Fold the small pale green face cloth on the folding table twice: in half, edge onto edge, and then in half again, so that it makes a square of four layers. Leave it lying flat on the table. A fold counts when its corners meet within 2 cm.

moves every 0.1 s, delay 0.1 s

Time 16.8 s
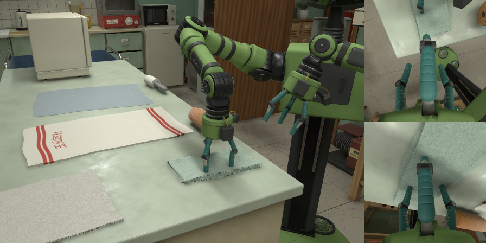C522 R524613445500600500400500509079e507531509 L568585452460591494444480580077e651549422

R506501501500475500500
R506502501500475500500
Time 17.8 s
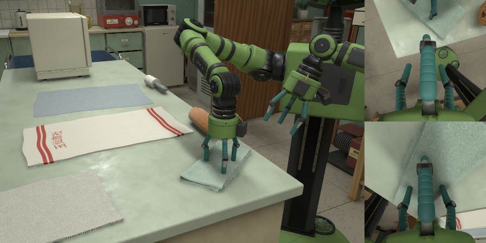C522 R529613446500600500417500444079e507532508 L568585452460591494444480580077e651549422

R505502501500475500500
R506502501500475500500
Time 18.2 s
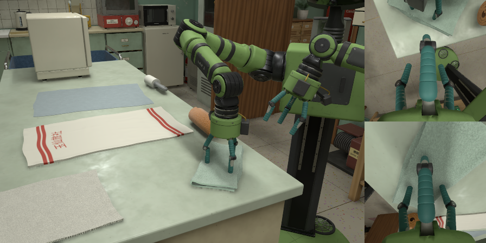C522 R530613446500600500436500423079e506533508 L568585452460591494444480580077e651549422

R505502501500478500500
R504502501501481500500
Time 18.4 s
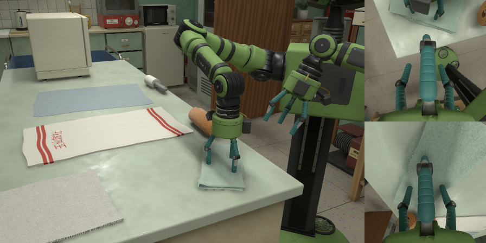C522 R531613446500600499447500415079e506533508 L568585452460591494444480580077e651549422

R503502501501484500500
R502502501500489500500
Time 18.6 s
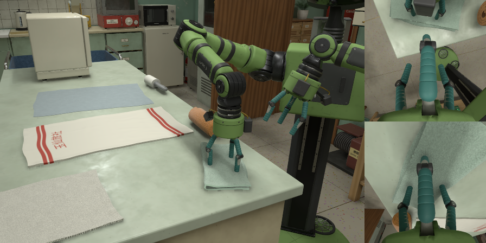C522 R532613447500600499455500411079e506533508 L568585452460591494444480580077e651549422

hold
hold
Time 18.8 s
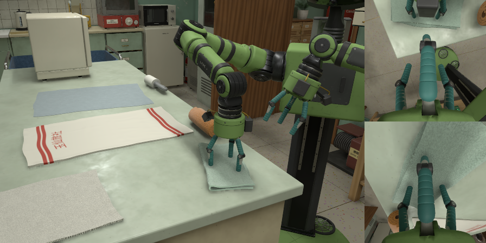C522 R532613447500600500464500407079e506533508 L568585452460591494444480580077e651549422

hold
R498493496500500500493 L490504491500500502493
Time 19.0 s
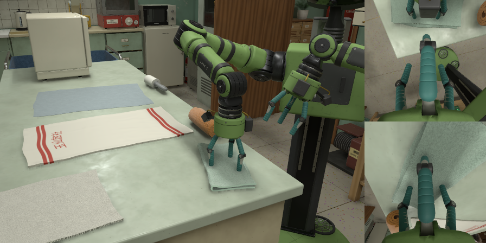C522 R533613447500600500466500406079e506533508 L568585452460591494444480580077e651549422

R495484491501501500490 L480508482499500504481
R489477480501501499490 L467515470499500507500
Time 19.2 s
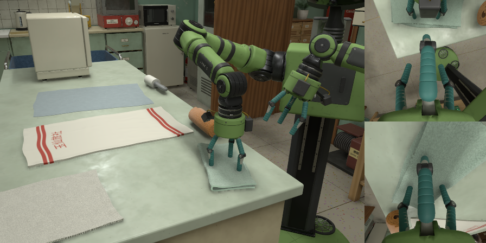C522 R533613447500600499466500406078e506533508 L568585452460591494444480580077e651549422

R483477469501502499490 L458519461499500509489
R479482460500502498482 L454523457499500511500
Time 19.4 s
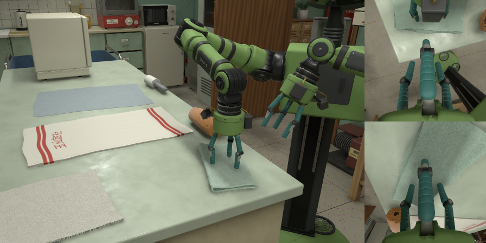C522 R531609445500600500465500406065e507532507 L563587447456590494444478580058e650552422

R476489456500502498487 L452525456498500512497
R476495457 L456528458498500511500
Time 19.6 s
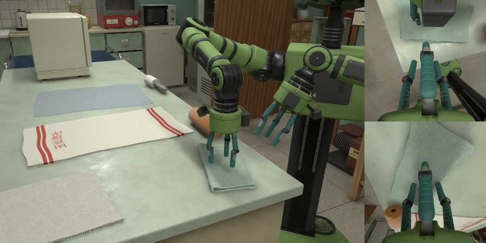C522 R528606439501600501464501407048e509531504 L556590441452587494446475580047e648555422

R478500460500501499500 L461529463498500510500
R483505468 L470528472499500509500
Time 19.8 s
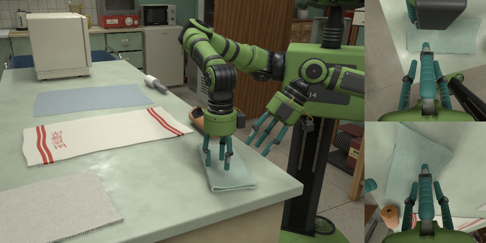C522 R524604431503600501463502407045e511532498 L548595434446584493447473580045e646560422

R487508476500501500500 L479526481499500507500
R492507486 L488518490499500505500
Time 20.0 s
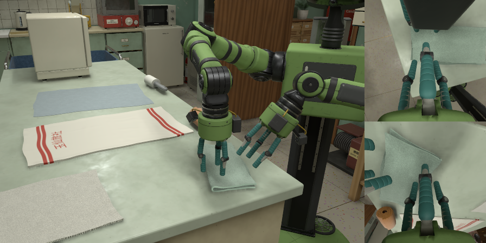C522 R521605425503600501463502407045e513534493 L543599428443582493449471581045e644564423

hold
R499501498
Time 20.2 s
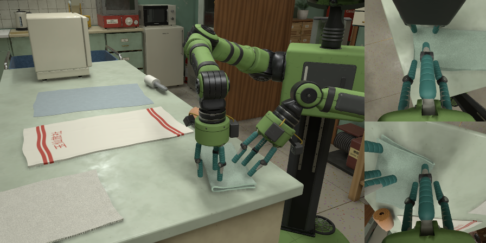C522 R519606422503600501462503407045e514535490 L540603426440580493450469581045e643566424

hold
hold
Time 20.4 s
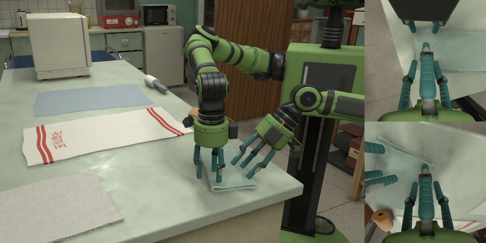C522 R519607422503600501462502407045e514535490 L540604426439579492450469581045e643567424

R500501499 L500502499
R498503499 L499504500
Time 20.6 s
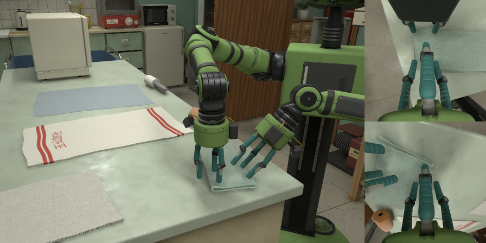C522 R519607422503600501462502407045e514535490 L540604426439579492450469581045e644567424

R497505498499501500500 L499506500
R497507498 L498506501
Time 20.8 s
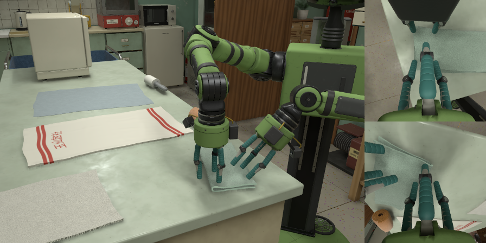C522 R519607422503600501462502407045e514536490 L540604426439579492450469581045e644567424

R496507498 L498507501
R497507499 L499507501
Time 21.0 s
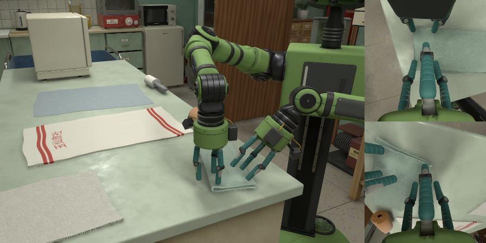C522 R518608421503600500462501408045e514536490 L539605426439579492450469581045e643568424

R498507500 L500508500
R499507500 L500508500
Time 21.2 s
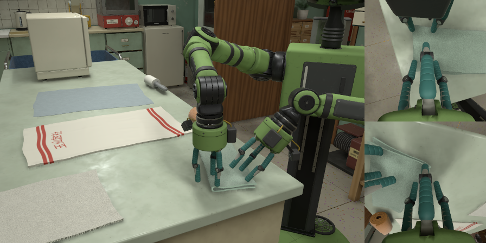C522 R518609421503600500461501408045e514537489 L539606426439579492450469581045e643568424

R500508500 L500508500
R500508500500500499500 L500508500
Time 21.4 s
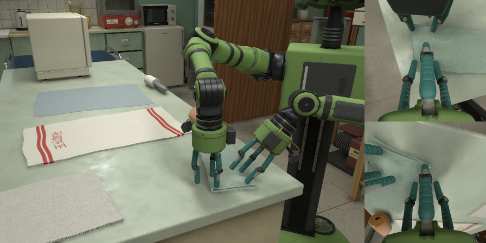C522 R518610421503600500461501408045e514537489 L539608426439579492450469581045e643569424

R500508500 L500508500
R500508500 L500508500500499500500
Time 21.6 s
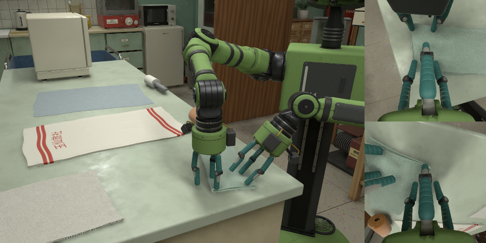C522 R518611421503600500461501408045e514538489 L539609426439579492450469581045e643570424

R500500500500500500500 L500500500500500500500
hold
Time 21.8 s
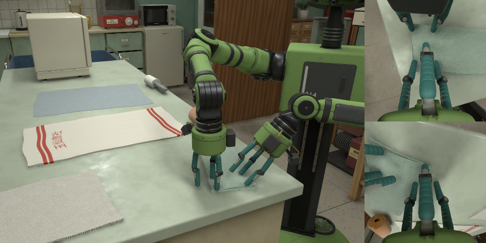C522 R518612421504600500461501408046e514538489 L539609426439578492450469581045e643570424

R498499499 L499499499
hold
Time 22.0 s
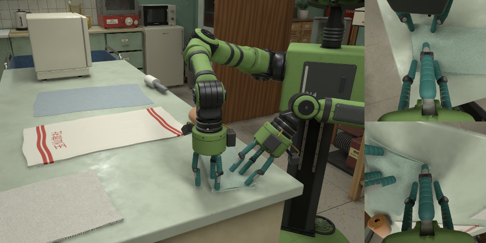C522 R518611421504600500461501408045e514538489 L539609426439578492450469581045e643570424

hold
hold
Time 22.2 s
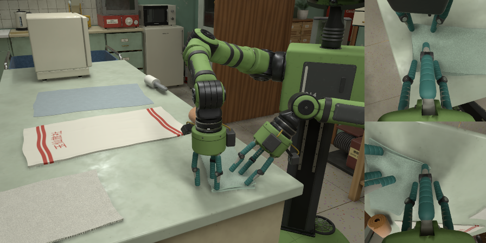C522 R518611421504600500461501408046e514538489 L539609426439579492450469581045e643570424

L500501499
R501503500 L500503499500499500500
R502505500500500500490 L500504499500499500490
